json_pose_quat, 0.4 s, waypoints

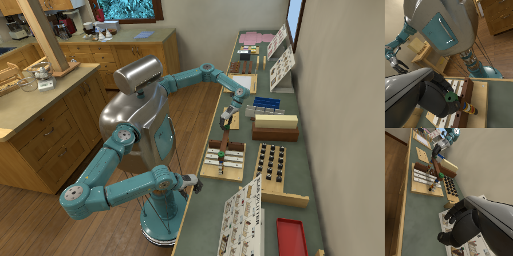R 358 -309 1075, 0 0 -100, 71 70 0, 33, tips 15 23 124, 22 70 125, 4 71 125. L 442 206 1039, -1 0 -100, 63 77 0, 24, tips 19 -28 124, 21 -66 125, 4 -68 125. Base. Camera 582 -832 1893, -25 73 -63, 96 25 -9
{"right": {"position": [0.358, -0.309, 1.075], "rotation": [0.001, 0.385, 0.923, 0.002], "gripper": 0.033, "thumb": [0.015, 0.023, 0.124], "index": [0.022, 0.070, 0.125], "middle": [0.004, 0.071, 0.125]}, "left": {"position": [0.442, 0.206, 1.039], "rotation": [0.004, -0.337, -0.941, 0.000], "gripper": 0.024, "thumb": [0.019, -0.028, 0.124], "index": [0.021, -0.066, 0.125], "middle": [0.004, -0.068, 0.125]}, "base": [0.000, 0.000, 0.000]}

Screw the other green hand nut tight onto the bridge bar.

{"right": {"position": [0.358, -0.309, 1.074], "index": [0.022, 0.070, 0.126]}, "left": {"position": [0.445, 0.204, 1.039], "rotation": [0.001, -0.343, -0.939, 0.000], "gripper": 0.026, "thumb": [0.020, -0.026, 0.124], "index": [0.021, -0.068, 0.125], "middle": [0.004, -0.069, 0.125]}}
